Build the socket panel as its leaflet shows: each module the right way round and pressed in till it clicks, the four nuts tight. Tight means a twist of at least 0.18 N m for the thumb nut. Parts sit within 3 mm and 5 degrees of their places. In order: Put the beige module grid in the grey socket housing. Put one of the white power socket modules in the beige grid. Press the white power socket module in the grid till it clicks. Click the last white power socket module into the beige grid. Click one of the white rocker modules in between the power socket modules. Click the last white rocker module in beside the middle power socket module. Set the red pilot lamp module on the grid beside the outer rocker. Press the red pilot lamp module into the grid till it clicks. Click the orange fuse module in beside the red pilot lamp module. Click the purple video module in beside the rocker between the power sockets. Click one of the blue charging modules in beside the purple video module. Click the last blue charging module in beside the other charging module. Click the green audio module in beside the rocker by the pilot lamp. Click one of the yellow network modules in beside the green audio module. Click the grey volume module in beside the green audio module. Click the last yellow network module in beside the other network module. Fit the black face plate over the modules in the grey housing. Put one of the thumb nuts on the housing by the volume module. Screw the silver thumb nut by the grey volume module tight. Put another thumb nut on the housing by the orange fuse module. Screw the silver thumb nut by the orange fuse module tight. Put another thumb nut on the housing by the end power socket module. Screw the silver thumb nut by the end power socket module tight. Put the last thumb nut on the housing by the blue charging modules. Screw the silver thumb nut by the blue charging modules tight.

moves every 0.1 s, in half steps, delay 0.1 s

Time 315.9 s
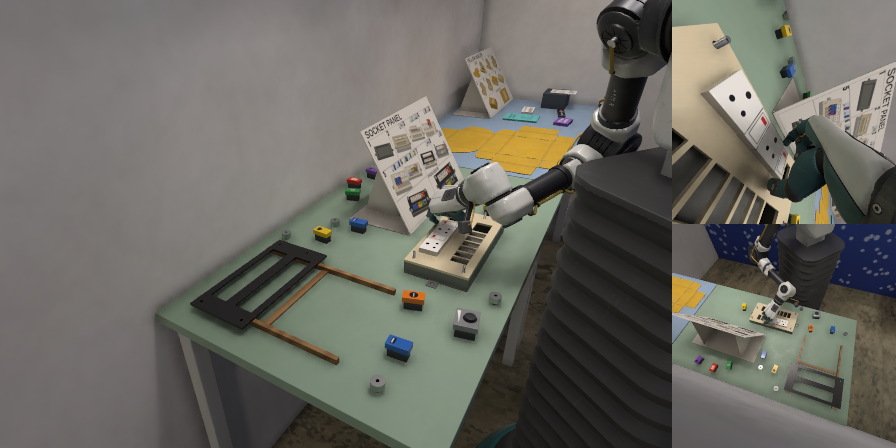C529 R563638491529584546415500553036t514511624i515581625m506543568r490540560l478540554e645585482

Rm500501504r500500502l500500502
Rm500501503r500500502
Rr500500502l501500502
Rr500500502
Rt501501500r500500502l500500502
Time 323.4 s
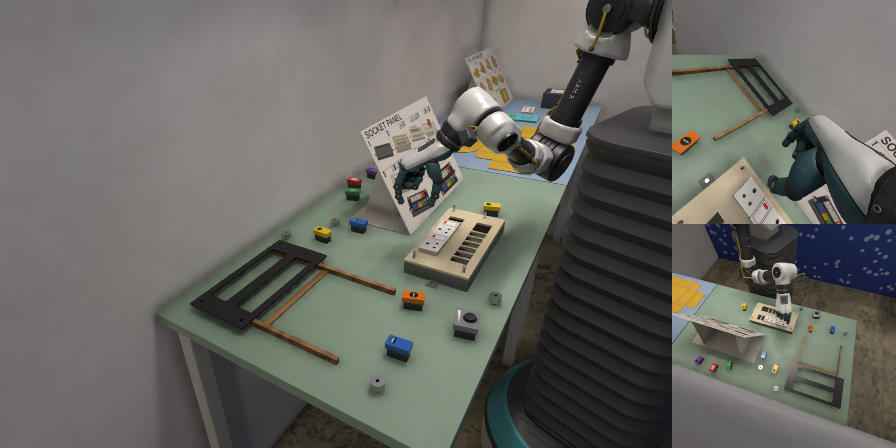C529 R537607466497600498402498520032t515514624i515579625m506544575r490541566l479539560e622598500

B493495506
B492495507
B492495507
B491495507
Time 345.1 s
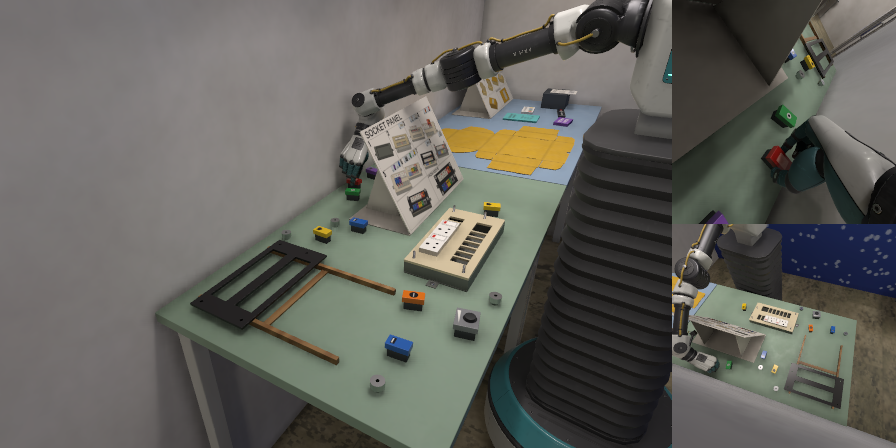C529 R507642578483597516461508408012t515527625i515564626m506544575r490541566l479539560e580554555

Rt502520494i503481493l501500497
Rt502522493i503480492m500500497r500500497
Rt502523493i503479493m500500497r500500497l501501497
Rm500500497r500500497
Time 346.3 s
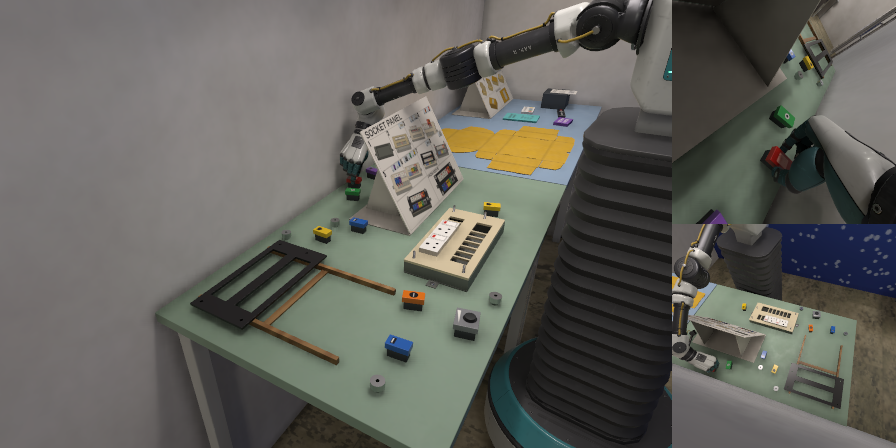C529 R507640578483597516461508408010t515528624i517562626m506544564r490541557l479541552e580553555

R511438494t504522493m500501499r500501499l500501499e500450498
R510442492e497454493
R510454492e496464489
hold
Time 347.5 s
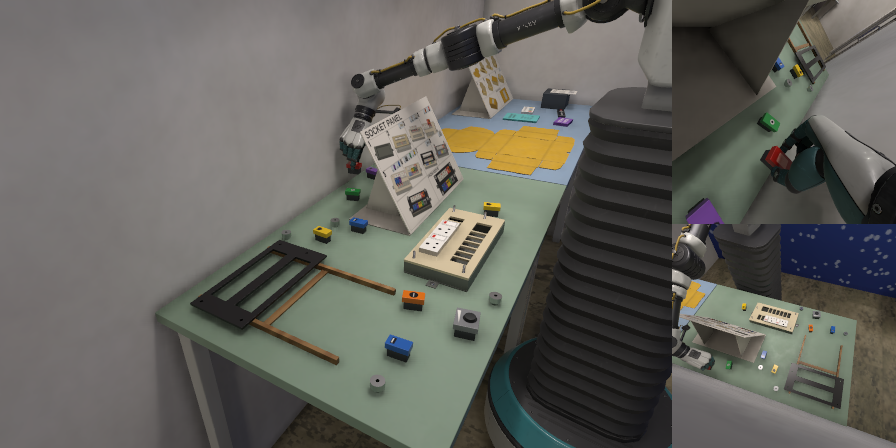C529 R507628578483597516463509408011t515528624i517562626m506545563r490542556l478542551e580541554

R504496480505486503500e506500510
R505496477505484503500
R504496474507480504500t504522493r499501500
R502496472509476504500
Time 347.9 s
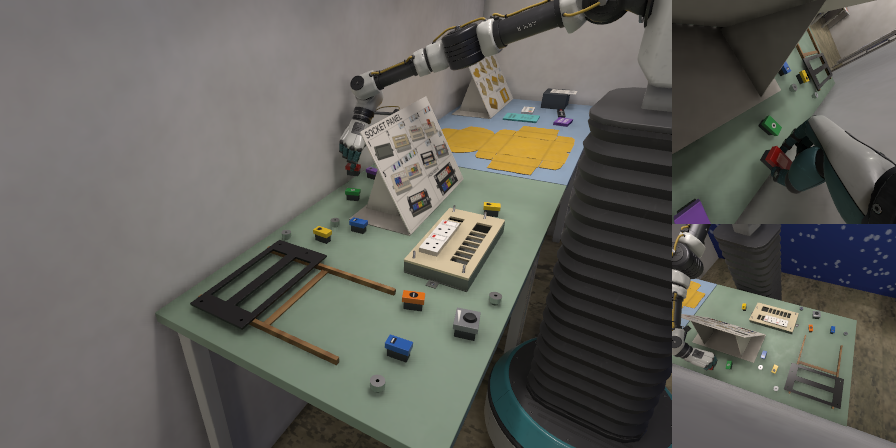C529 R506629576479596518472511405011t515528624i517562626m506545563r490542556l478542551e581541555

R503498468509472504500
R503496466511470505500
R503494466511470506500
R501492466513468507500
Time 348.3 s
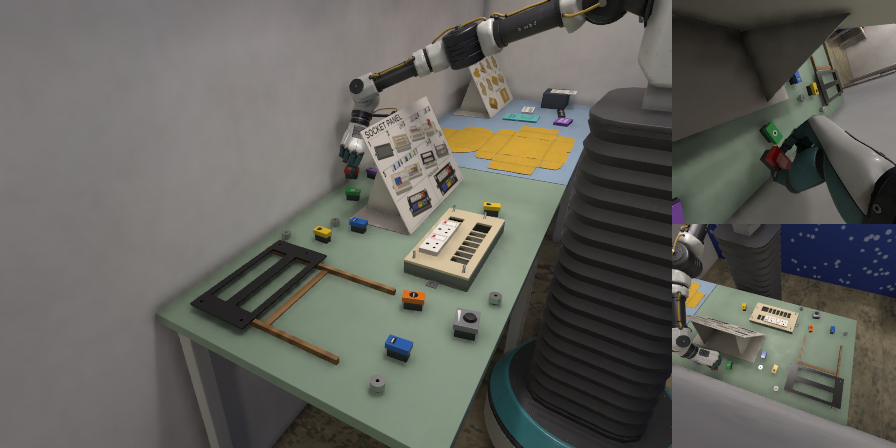C529 R505630570473594519490517402011t516528624i517562626m506545563r489543556l478542551e581541556

R500490465511468506500
R497486467511468506500
R497482469513470505500
R493480466515468505500
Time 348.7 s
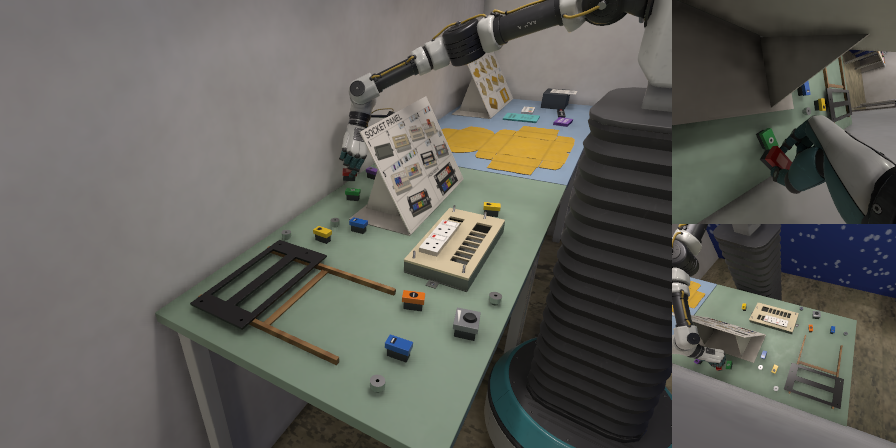C529 R503629565465591520510525404011t516528624i517562626m506545563r489543556l478542551e582538558

R492476463513470505500
R489472459513470505500
R486464454513470505500
R481454447514476503500
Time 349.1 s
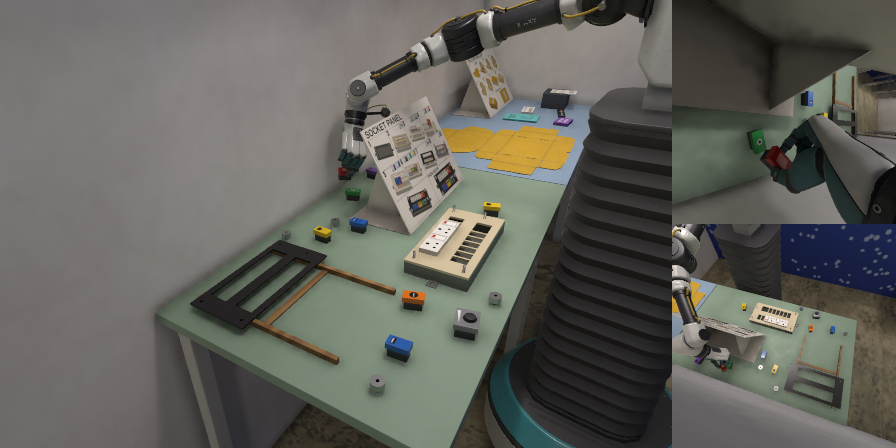C529 R500625558458588520528534410011t516528624i517562626m506545563r489543556l478542551e581536558

R478444442510486500500
R477440438504500499500t504523492i502480492
R477440438500512498500
R480448442497522497500
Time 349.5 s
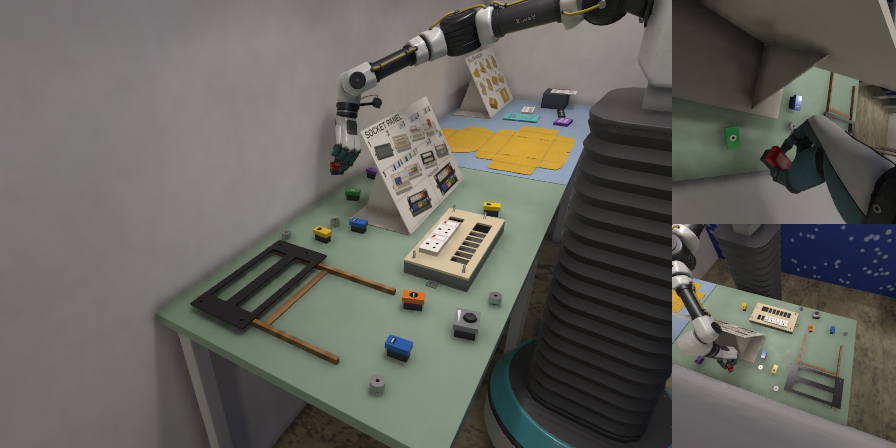C529 R495616547456587522535539415010t517528624i516563626m506545563r489543556l478542551e579532557

R481456447493528496500
R484464451490530498500t502521493
R486468452488532497500
R488472450488532497500
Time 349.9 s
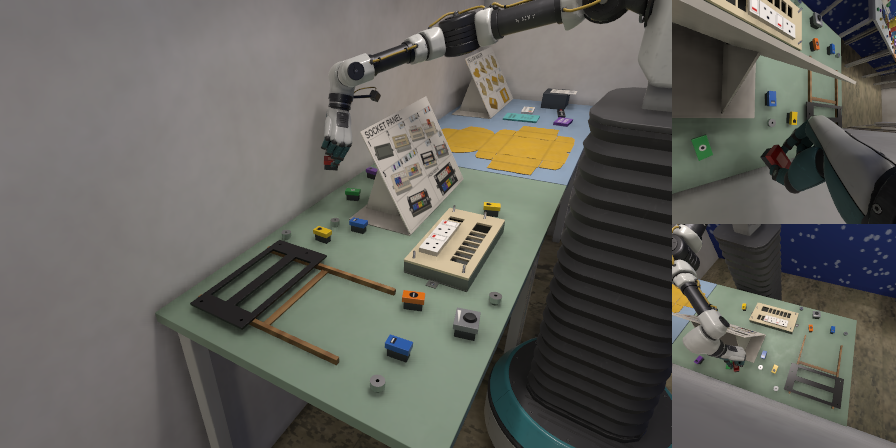C529 R490608537463589526519534408010t518529624i515563626m507545563r489543556l478542551e577533555

R490476451486532497500
R493480447488530497500t500521493
R496482444488530497500
R501486439490526498500
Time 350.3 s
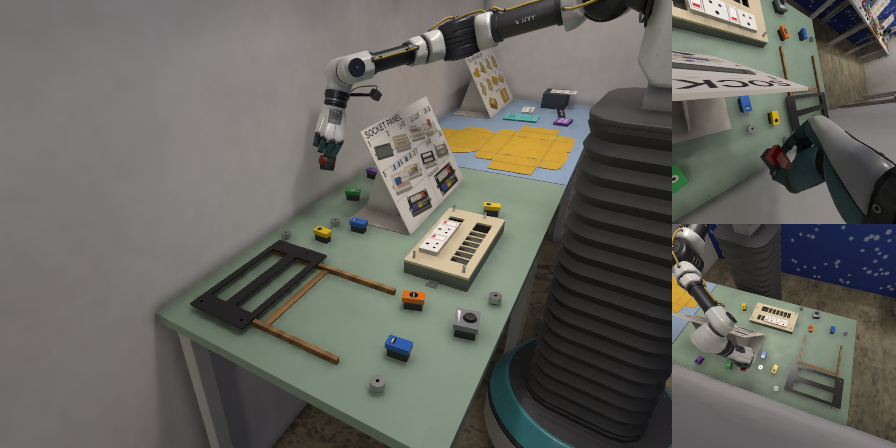C529 R488604528470592525500526404010t518529624i515563626m507545563r489543556l478542551e577535553

R506486438492524498500
R513492433496518499500
R519498431500514500500
R534506432503508503500
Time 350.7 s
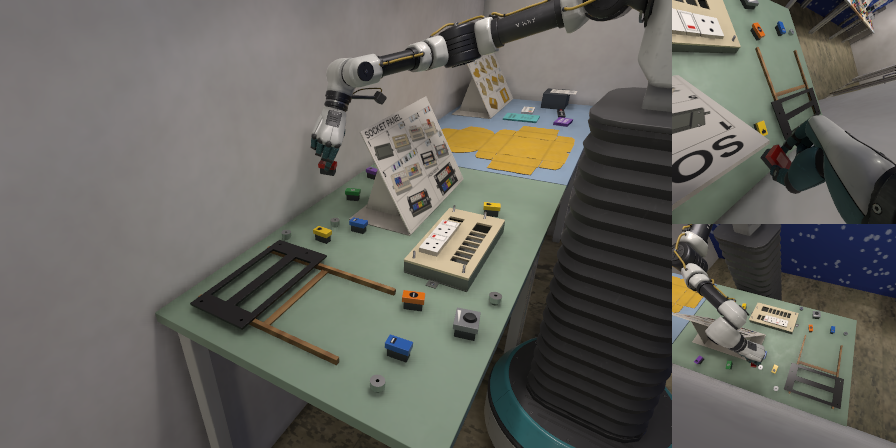C529 R489603515475594525486522404010t517529624i515563626m507545563r489543556l478542551e577539551

R549510435507506504500
R562516440509502504500
R569518446509500504500t500520494i504478492
R572520450507498504500
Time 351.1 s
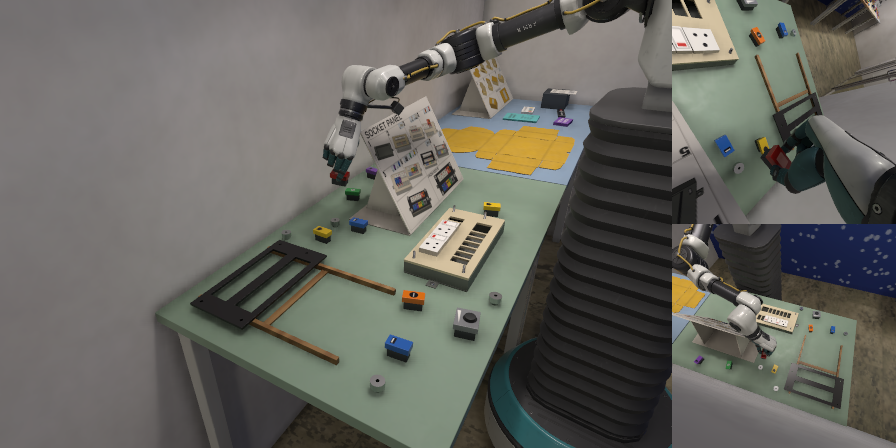C529 R498606503474592531482527405010t517529624i515563626m507545563r489543556l478542551e580543552

R574522453505498503500
R573522459503498505500
R574522463501498504500
R577520466497498503500
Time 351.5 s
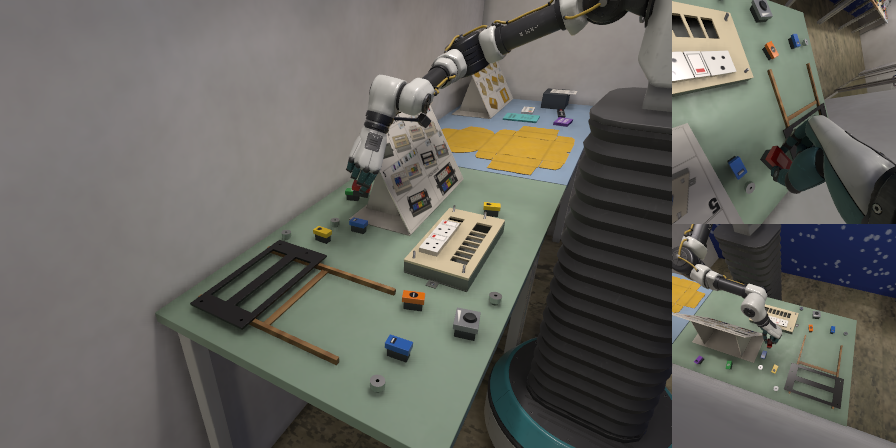C529 R511611494471590533482529406010t516528624i516563626m507545563r489543556l478542551e584546555

R579520468495500503500
R580518471493502503500
R579516475491502502500
R581514477490504500500
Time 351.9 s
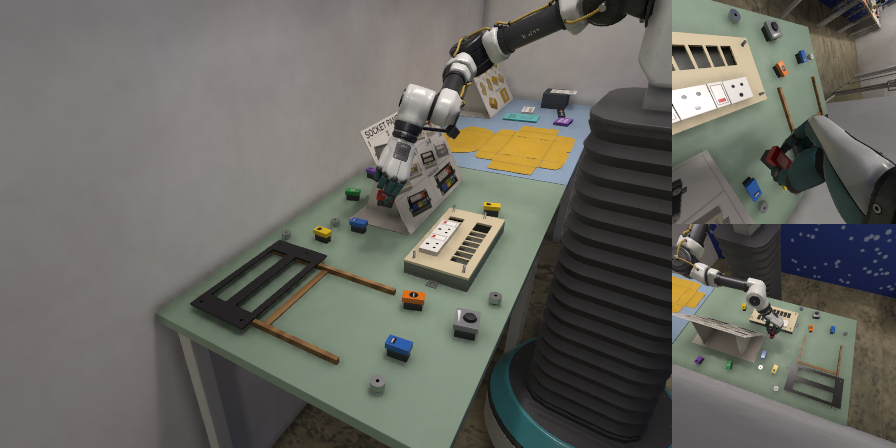C529 R526615488469590531481526405010t515528624i516563626m507545563r489543556l478542551e588547560

R580514479488504499500
R578514480488506497500
R573512483486506497500
R567510484487506495500
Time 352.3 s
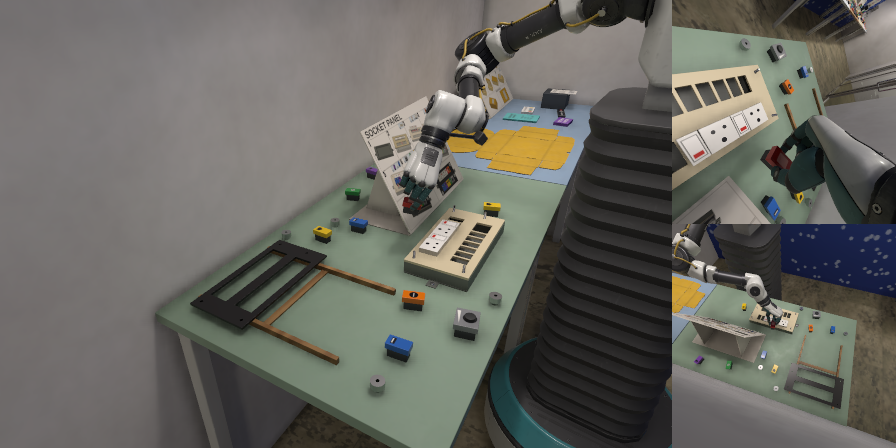C529 R541618484470592524478518404010t515528624i516563626m507545563r489543556l478542551e593548564

R560510487487506495500
R556508488487506493500
R551506491487506493500
R545504491489506494500
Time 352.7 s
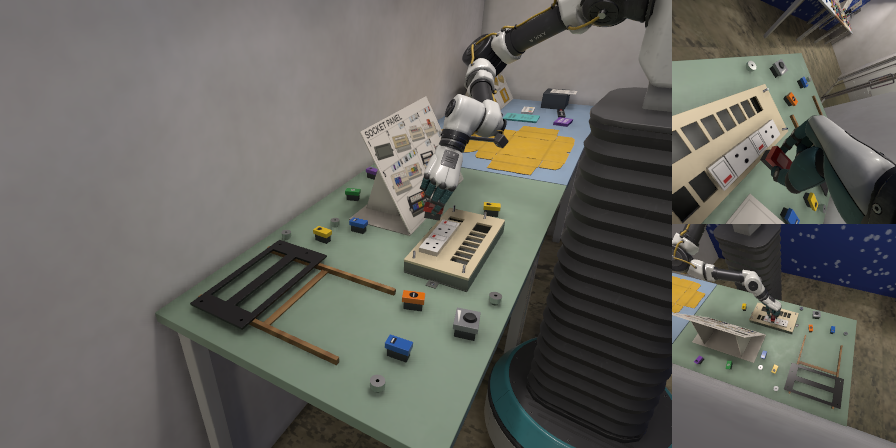C529 R553620482474595517475510404010t515528624i516563626m507545563r489543556l478542551e599550568

R539504492489506494500
R532504493491506494500
R526502495493504496500
R515500495
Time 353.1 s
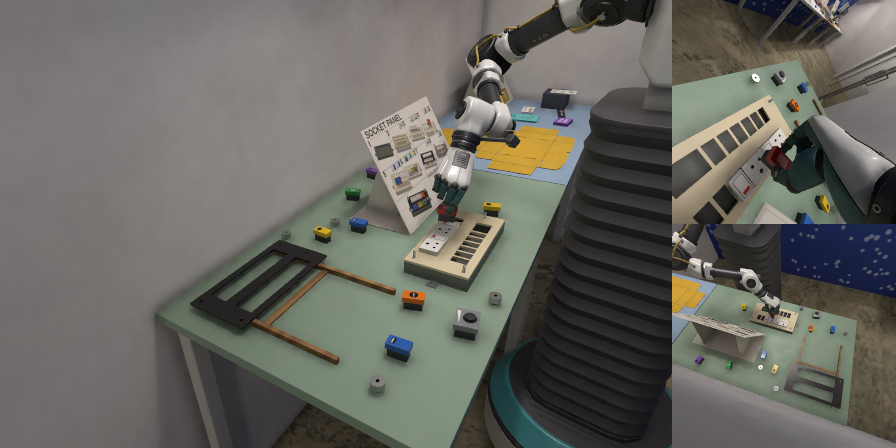C529 R561621481479597511471505404010t515528624i516563626m507545563r489543556l478542551e604551570

Rt503521493
R501500496500500498500
hold
R501500496500500500500
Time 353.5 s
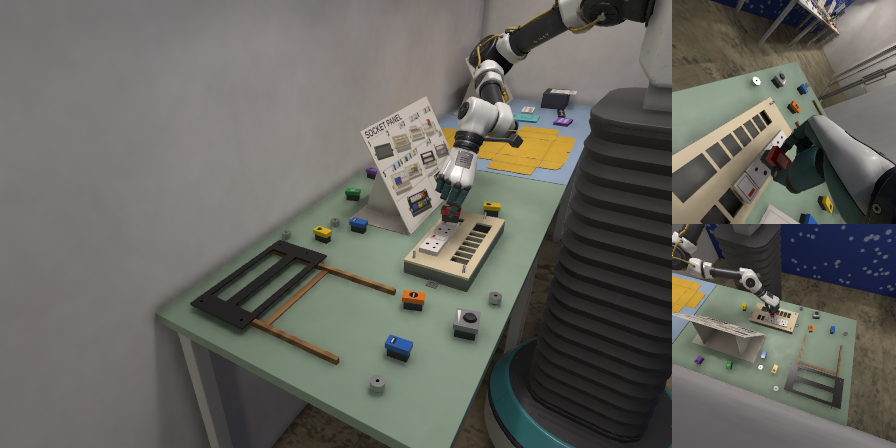C529 R562621481480597510471503405010t516529624i516563626m507545563r489543556l478542551e605551571

hold
hold
hold
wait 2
R499500496
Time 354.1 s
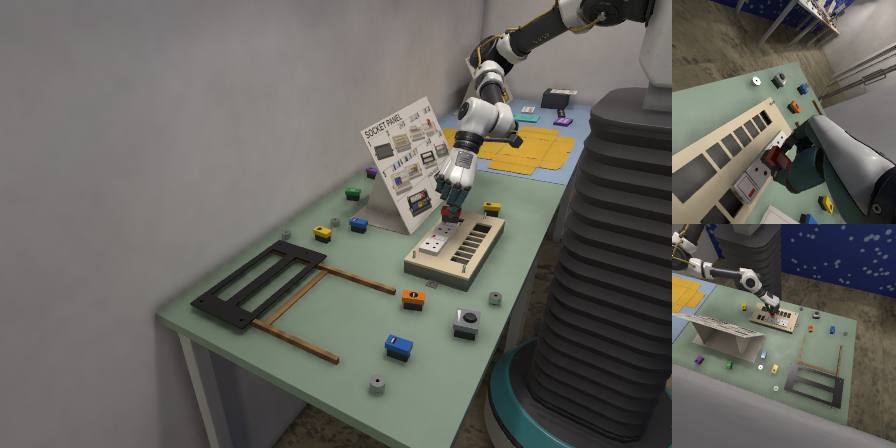C529 R562621481479597510471503405010t516529624i516563626m507545563r489543556l478542551e605552571

hold
hold
hold
B500500499
B499503489
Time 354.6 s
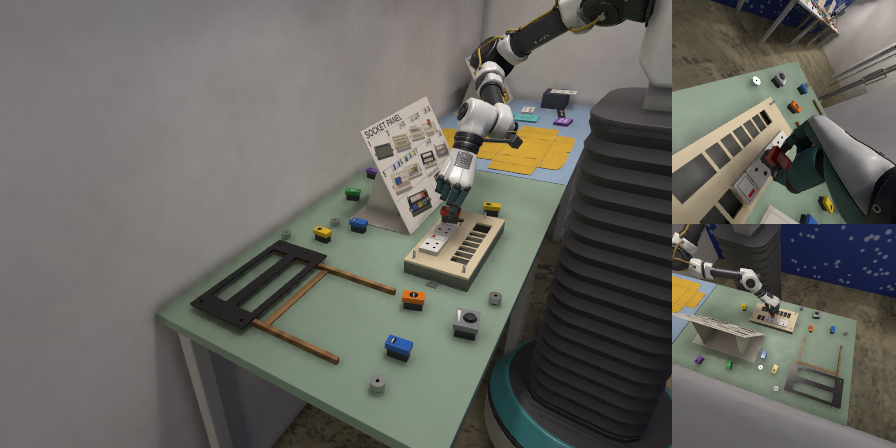C529 R562622481479597510470503405010t516529624i516563626m507545563r489543556l478542551e606552571

B497508471
B496512454
B495514447
R505496495 B495513452
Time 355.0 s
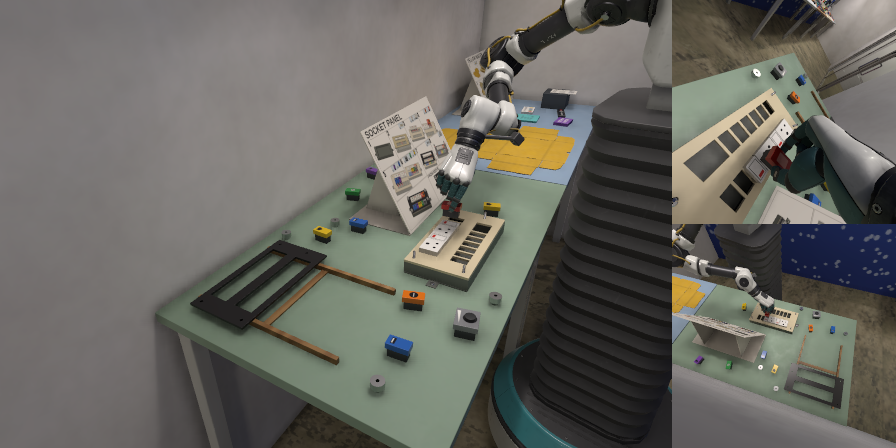C529 R565622490481597512462503408010t516529624i516563626m507545563r489543556l478542551e615553575

B497509467
hold
hold
hold
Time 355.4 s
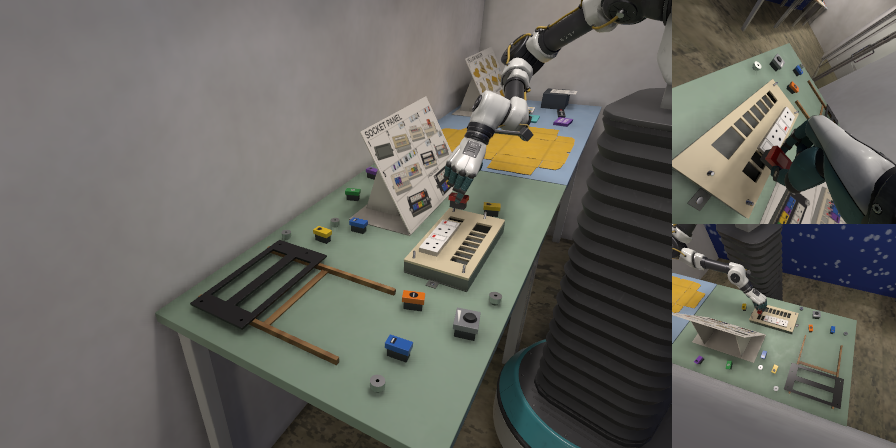C529 R570621498481597513455503411010t516529624i516563626m507545563r489543556l478542551e629553579

hold
hold
hold
hold
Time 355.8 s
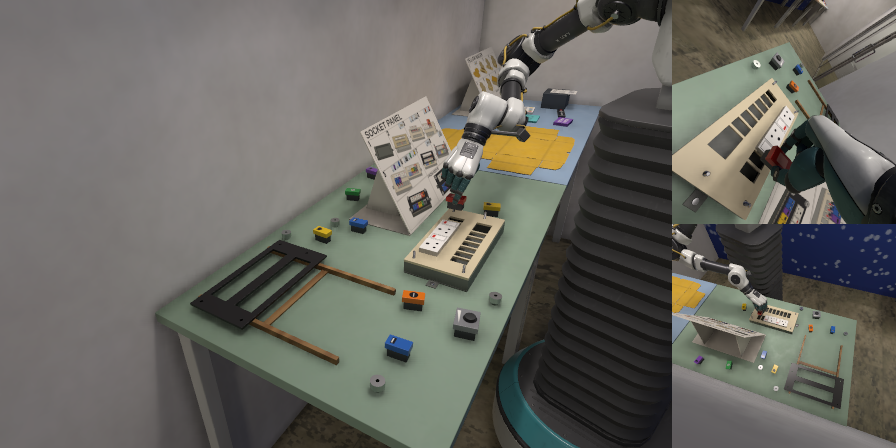C529 R569622498481597513455503411010t516529624i516563626m507545563r489543556l478542551e628553579

hold
hold
R495508497
R495518493
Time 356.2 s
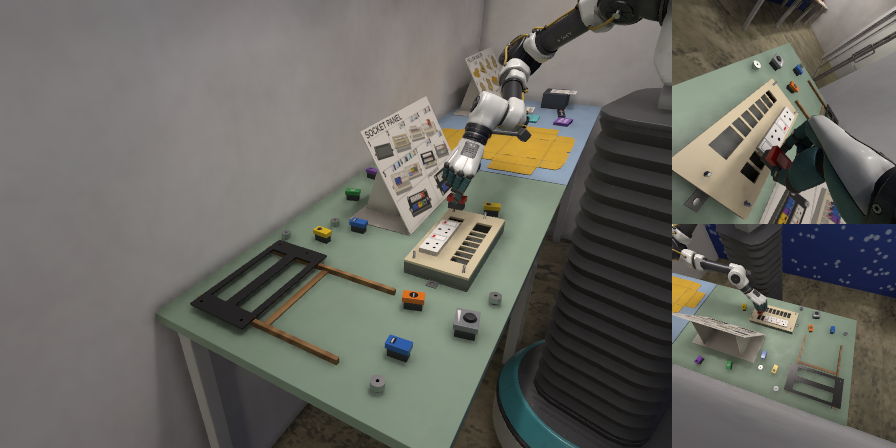C529 R569622498481597513455503411010t516529624i516563626m507545563r489543556l478542551e628553579

R496526491502500502500
R496526491
R497526493
R497524495
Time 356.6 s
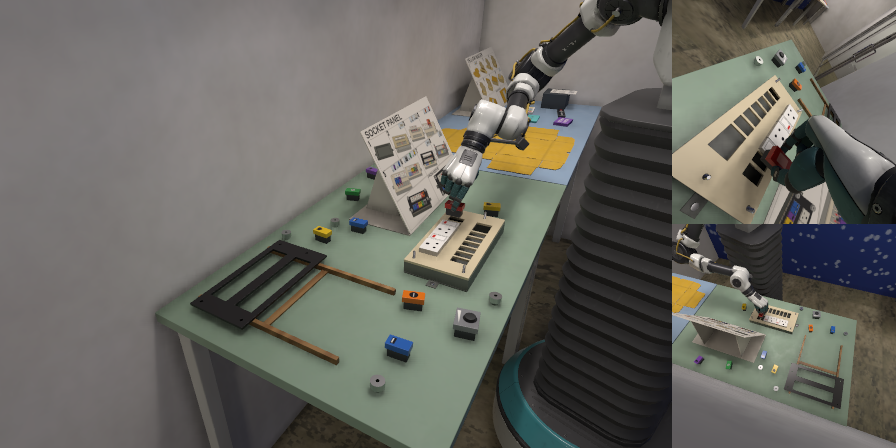C529 R568627497480597514455503411010t516529624i516563626m507545563r489543556l478542551e636564574

R498522498
R498516498
R501512496
R501510496
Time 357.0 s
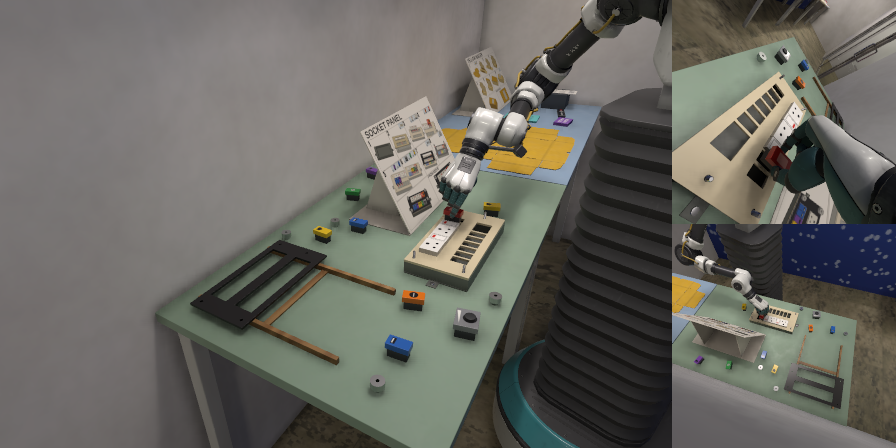C529 R568631497480597514455503411010t516529624i516563626m507545563r489543556l478542551e639569570

hold
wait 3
R500498498
hold
R500496500
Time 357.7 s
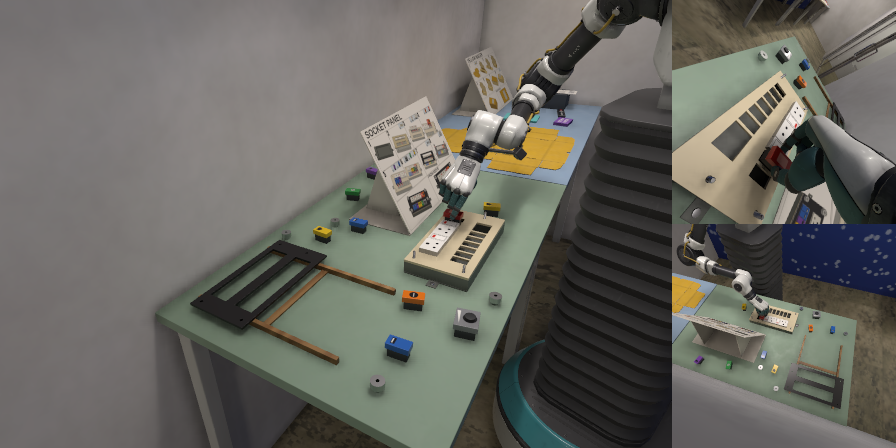C529 R568632497480597514455503411010t516529624i516563626m507545563r489543556l478542551e640570569

hold
hold
hold
R501500496
R503500497
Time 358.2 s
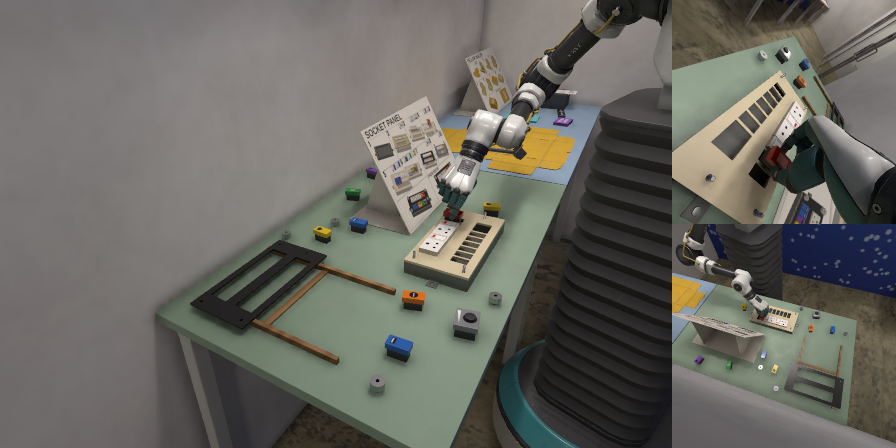C529 R568632497480597514455503411010t516529624i516563626m507545563r489543556l478542551e640570570

R503502497
R502504498
R500504498
R498504498
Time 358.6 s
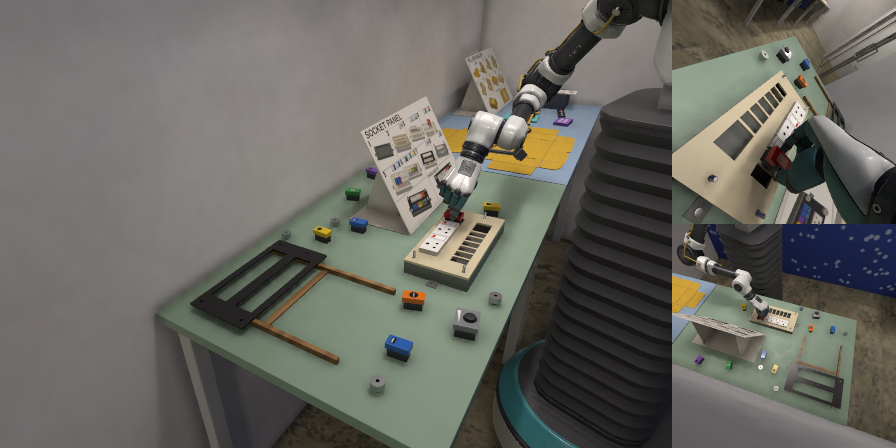C529 R568633497480597514455503411010t516529624i516563626m507545563r489543556l478542551e641571569

R498504498
hold
hold
R500500498
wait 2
R500498498t501511497i501489496
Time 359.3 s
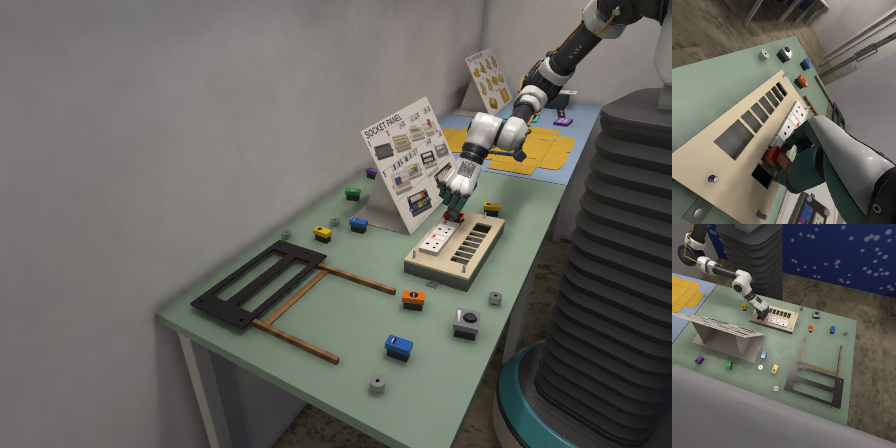C529 R568634497480597513455503411010t516529624i516563626m507545563r489543556l478542551e641571569

Rt500501500i500499500
Rt500498500i500502500
Rt500496500i500504500
Rt500493500i500509500m500500502r500499502l500499501
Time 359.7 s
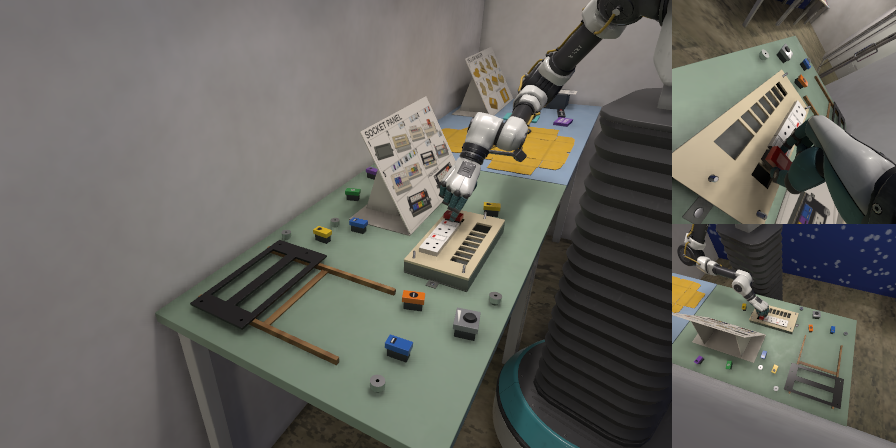C529 R568634497480597514455503411014t516526625i516564626m507545563r489543556l478542551e641571569

R501496496i500509500m500501504r500500504l501497503
R501492496t499498500i499508500m500498508r500499504l500499504
R501488496i499503500m500498508l500499503
R498486498i499499500m500499506r501497504l500501504
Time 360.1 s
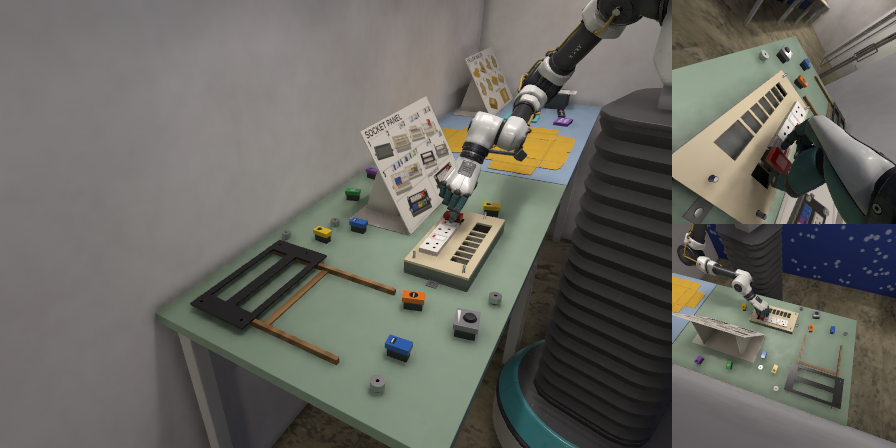C529 R568633497480597514455503411023t515521625i515574626m507544569r490542560l478540554e641571569

R500484498m500500503r501498504l501499505
R501488496i500498500r500499505
Rr500500502
Rm500500501r500500502
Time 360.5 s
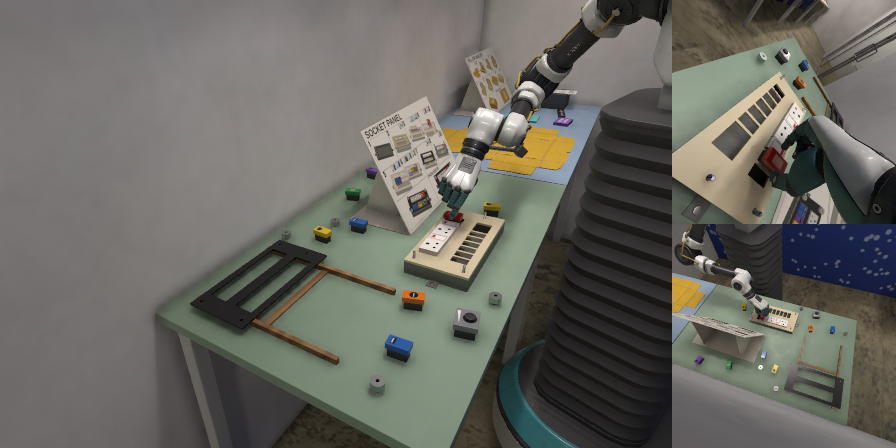C529 R568631497480597514455503411021t515522624i515573626m507543573r490540565l479539559e640569571

hold
Ri500499500
R500494498500502500500
R500484498498506500500
R500482498498516500500
R498486498496526499500
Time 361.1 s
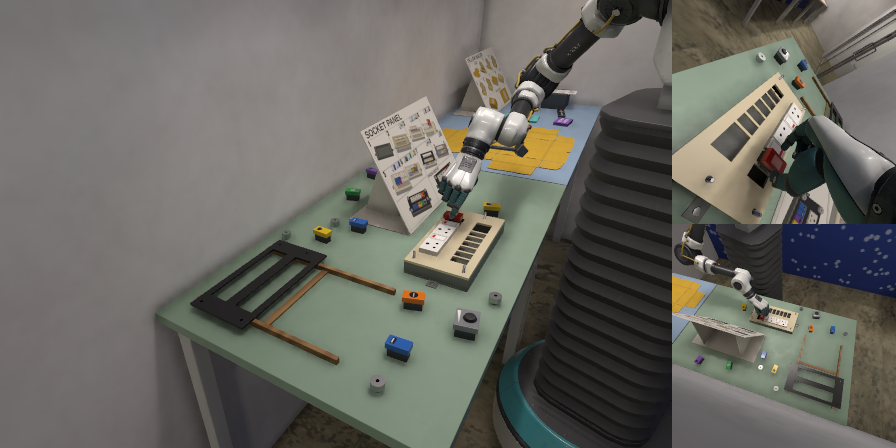C529 R568630497481597514453503412021t515522624i515572626m507543574r490540566l479539559e639568571

R498494498494534499500
R498496498494538499500
R498498498494540499500
R498498498494540501500
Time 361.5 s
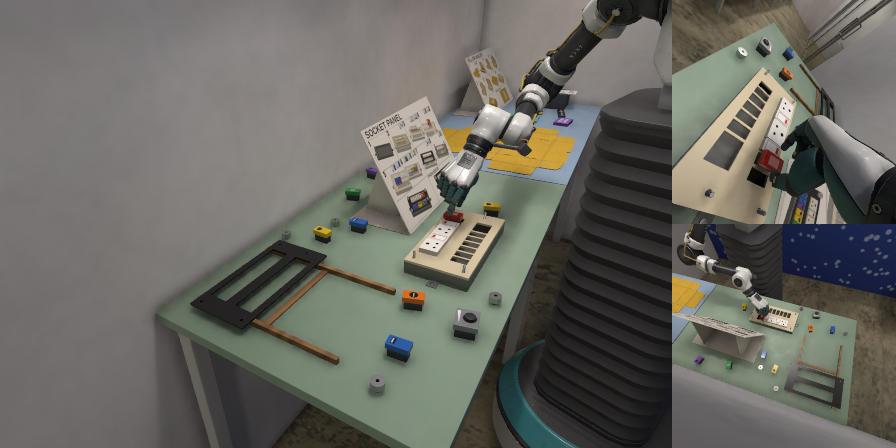C529 R568628497484598514436500423021t515522624i515572626m507543574r490540566l479539559e643572568

R498498498494540501500
R498498498494540499500
R498498498494538499500
R497498497494538499500
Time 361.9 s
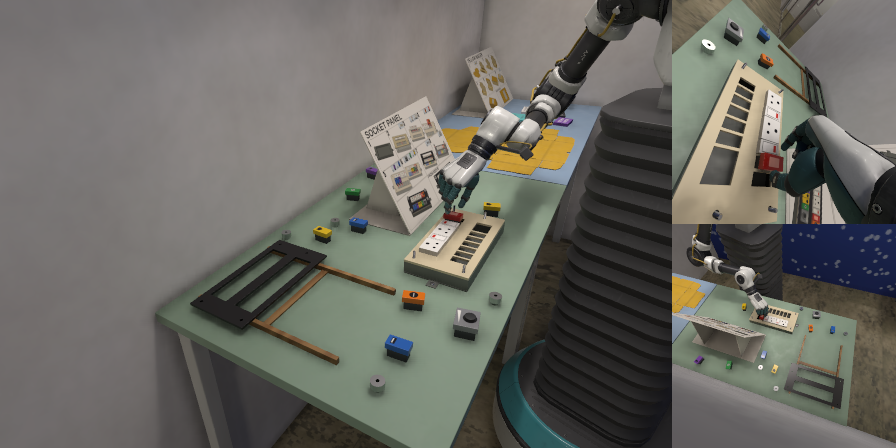C529 R568628497488599513418498443021t515522624i515572626m507543574r490540566l479539559e649578561

R498498498494540499500
R498498500496540499500
R500498500496540499500
R498498498494540499500
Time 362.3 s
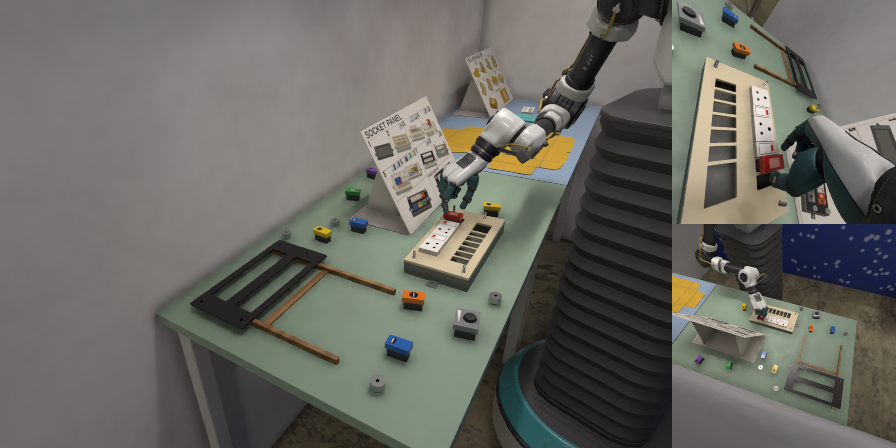C529 R568628497492599511406496467021t515522624i515572626m507543574r490540566l479539559e654584554

R498498498494540499500
R498498500494538499500
R500498500494540501500
R500498500494540501500
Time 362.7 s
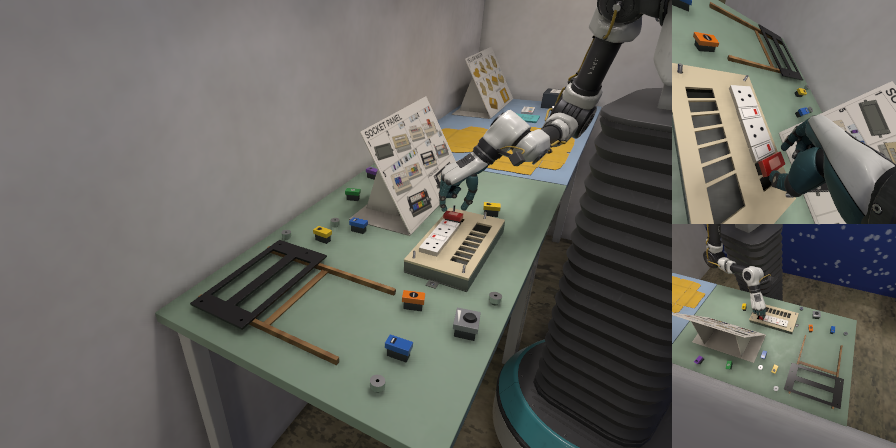C529 R567628497496600508400497493021t515522624i515572626m507543574r490540566l479539559e656588545

R500496498494540499500
R500496500494540499500
R498496498496538499500
R498498498496536499500
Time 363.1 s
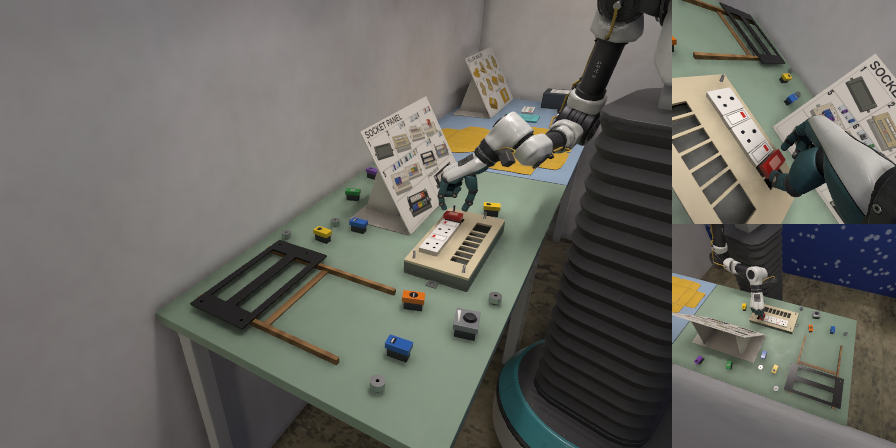C529 R568628497498600504402497520021t515522624i515572626m507543574r490540566l479539559e657591538

R500496498496532499500
R500496500496528499500
R500498500496524499500
R500498498496518499500
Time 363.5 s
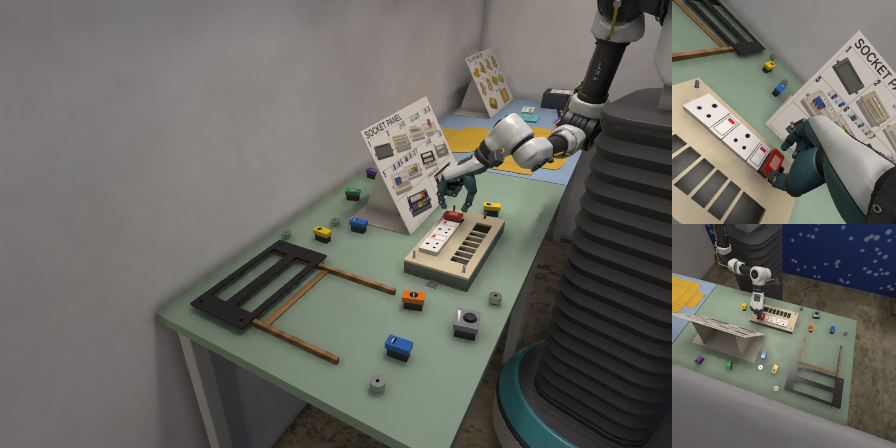C529 R567628497499600501409498541021t515522624i515572626m507543574r490540566l479539559e656593532

R500498498498514500500
hold
hold
hold
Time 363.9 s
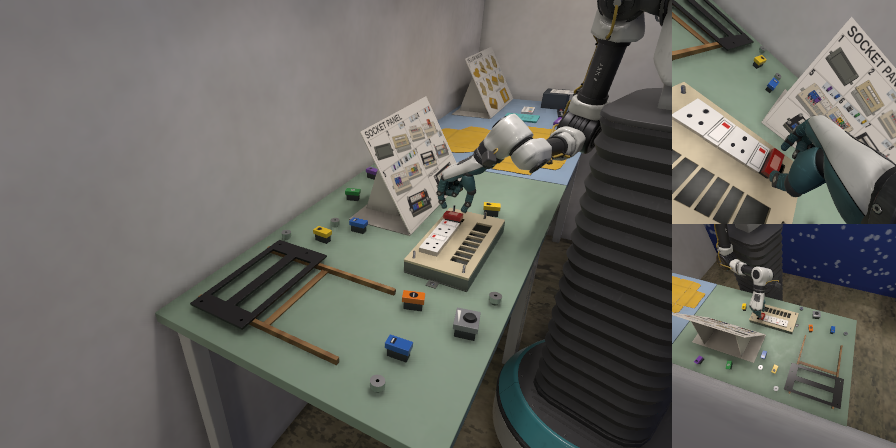C529 R567628497499600500414500550021t515522624i515572626m507543574r490540566l479539559e655593530

Rt500512500i501487500
R502502500
R502504500t500509500i500493500
R502508500t501508498i501491497m500500499r500500499l500500499
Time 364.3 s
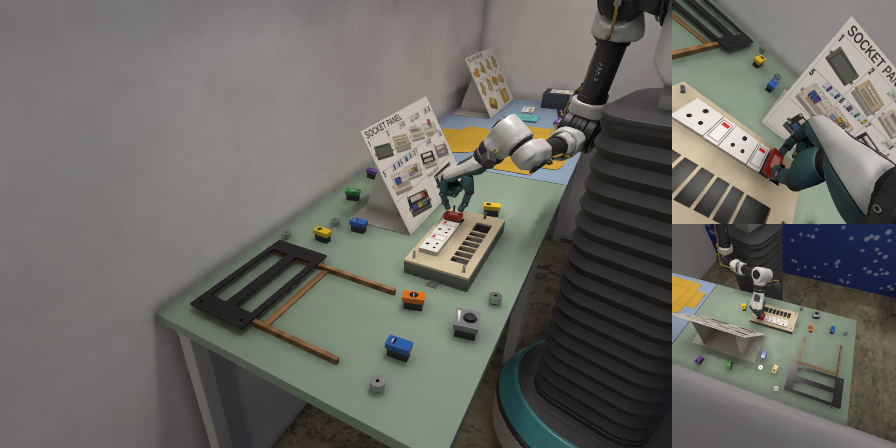C529 R567628498499600500414500550005t515531625i516561626m507543574r490540566l479539559e655593530

R500506500t500503500i500498500m499500500r500501500l501500500
R500504498t500507498i501491498m500500499r500500499l500500499
R500502498t501514495i502486495m500500497r500500497l500500498
R500504498t500499501i500502501m500500501r499500500l500500501
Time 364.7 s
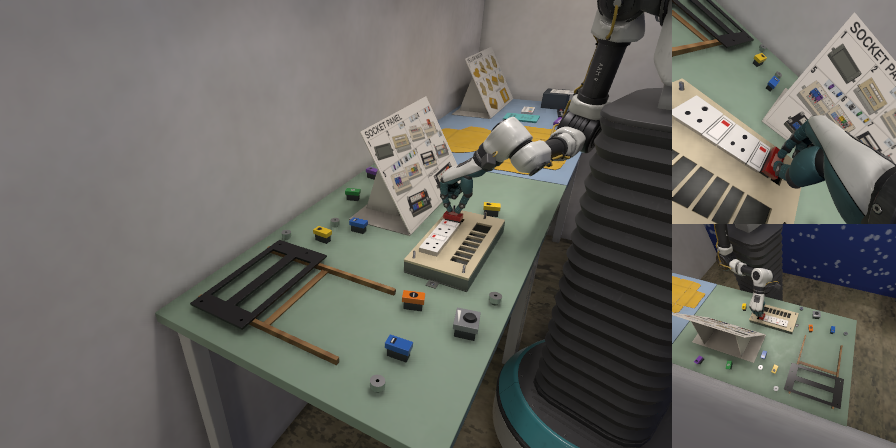C529 R567630498499600500413500550000t515538623i516554624m506543573r490540566l479539559e655593531

Ri499507502r500500501l500500501
R500504498m500500502r500500502
R500504498t499497501
R500506498i499503500
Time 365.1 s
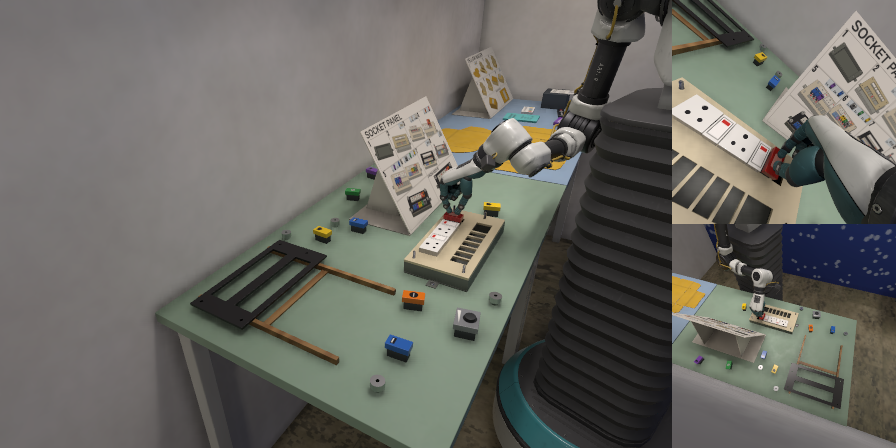C529 R567631498499600500414499550000t515537624i516557625m506543574r490540566l479539559e655593531

R502506498t499497500
R502506498i499503501
R500506498
R500506498t500498500i499503501
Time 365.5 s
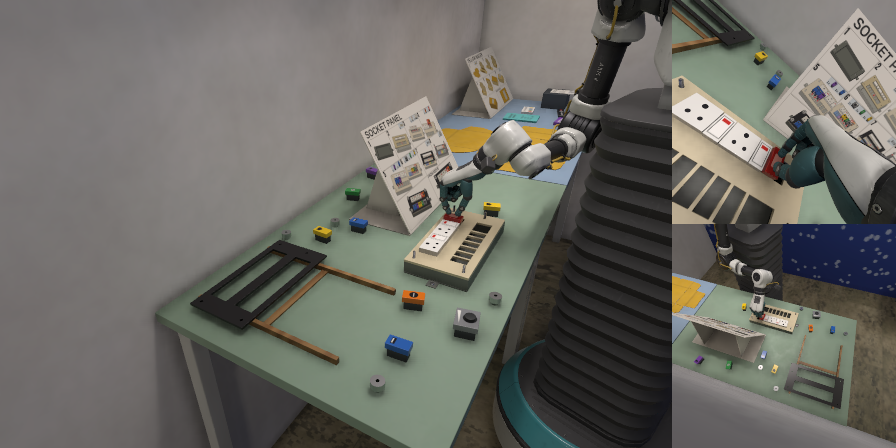C529 R567632498499600500414499550001t515535624i516558625m506543574r490540566l479539559e655593531

R500506498
R502506498i500502500
R502506498
R502508498
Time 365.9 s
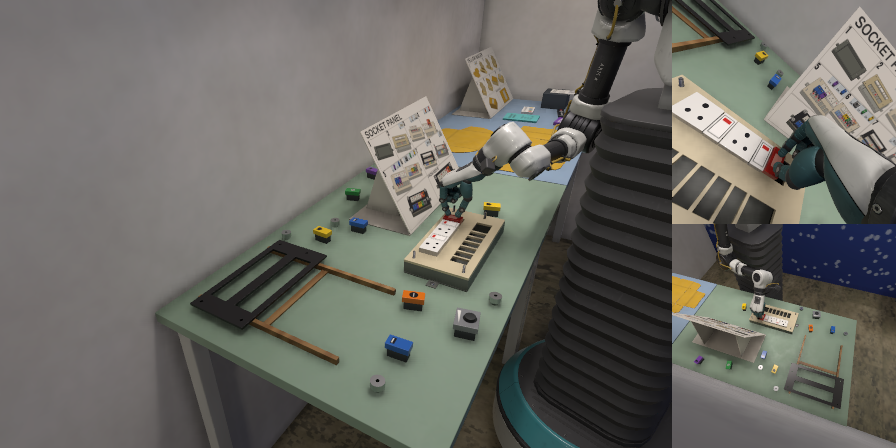C529 R567633498499600500414499550001t515535624i516559625m506543574r490540566l479539559e655593531

R500510498t500502499i500497499
R500510498t501507498i501492498m500500498r500501498l500500498
R500512498t501513496i502487495m500500497r500500497
R502512498t502517495i503484494m500500497l501500497
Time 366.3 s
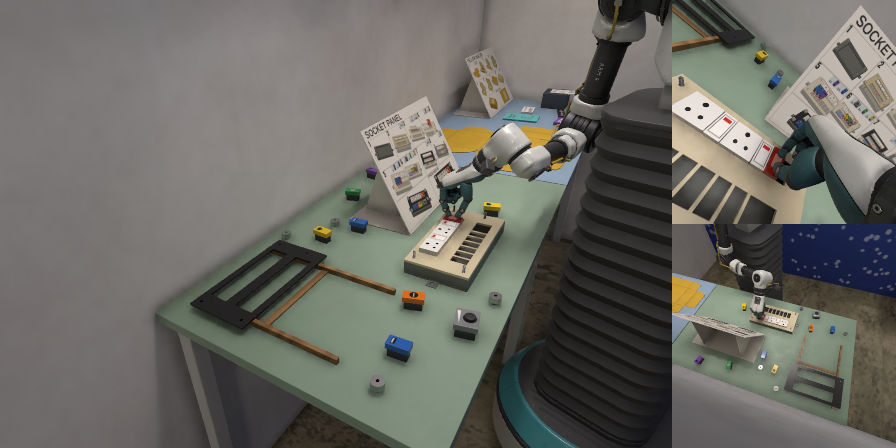C529 R567633498499600500414499550000t515535623i516555624m506543573r490540565l479539558e656593530

R500512498t502513495i502491496m500500497r500500497l501501497
R500510500t501510497i501494498m500500497r500500497
R498496498t501509497m500500497r500500497l500500498
Rm500500497r500500497l500500498
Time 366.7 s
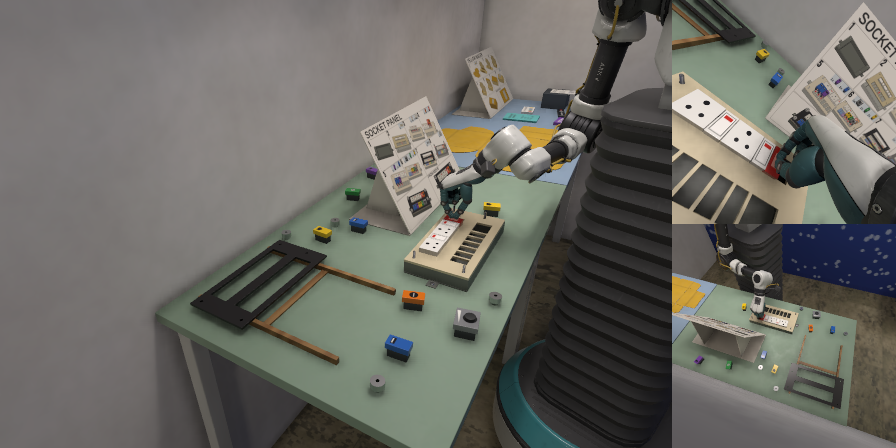C529 R567634498499600499413499550000t515540622i517550623m506544569r490540561l479540555e656593530

Rt501510497m500500497l500500498
Ri501493497m500500497r500501497l500501498
R503498497m500500497l500501498
R500498498t500494502i499508503m500500505r500500505l500499504
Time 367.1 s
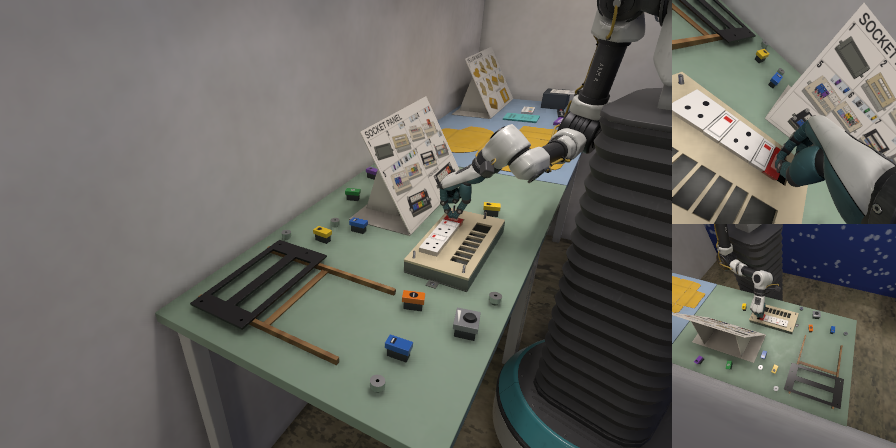C529 R567634498499600500414500550000t515541623i517551623m507544566r490541558l479540553e656593530

R498498500
R496498501t500495501i499507502
Ri498507501m500500502l500500502
R498504500i498507502m500500502r500500502l500500502
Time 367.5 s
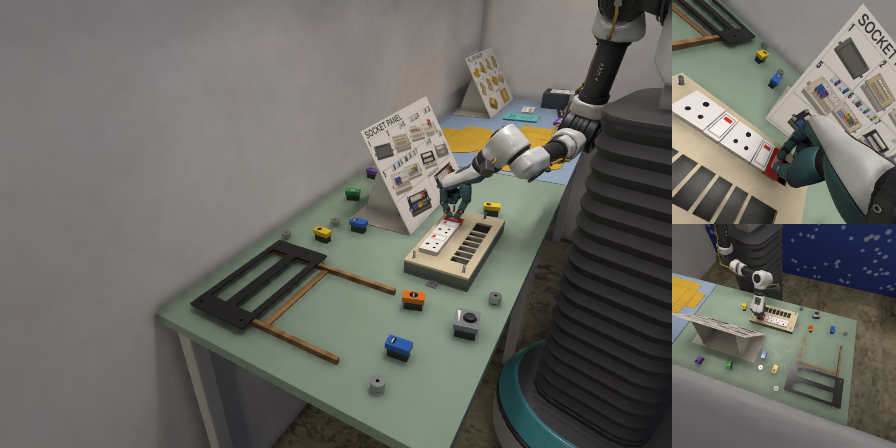C529 R567634498499600500413500550000t515535624i517554624m507544571r490540563l479539557e655593530

Ri498508502m500500502
R500506500m500500502r500500502l500500502
R500508500i499508502
R500510500i499508502
